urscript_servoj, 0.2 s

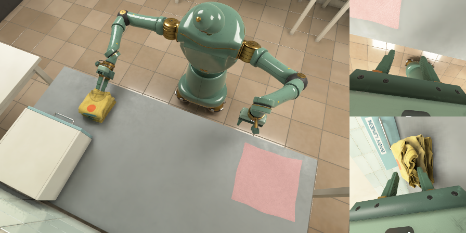R joints 123 92 -99 111 -138 32 -53, 663 -479 77, 94 2 -35, -35 2 -94, 44. L joints 138 57 -93 94 149 -130 85, 591 341 109, 6 0 -100, 0 -100 0, 60. Torso joints 79. Base. Camera 1045 160 1060, -35 -16 -92, -38 92 -2
servoj([2.1534, 1.6007, -1.7282, 1.9457, -2.4107, 0.5518, -0.9276]) # right
rq_move(152) # right
servoj([2.4145, 1.0007, -1.6203, 1.6340, 2.6077, -2.2734, 1.4806]) # left
rq_move(115) # left
set_torso([0.079])
set_base([0.000, 0.000, 0.0000])

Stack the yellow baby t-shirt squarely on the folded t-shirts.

servoj([2.1495, 1.6515, -1.7148, 1.9970, -2.4014, 0.5626, -0.9472]) # right
set_base([0.000, 0.000, -0.0001])
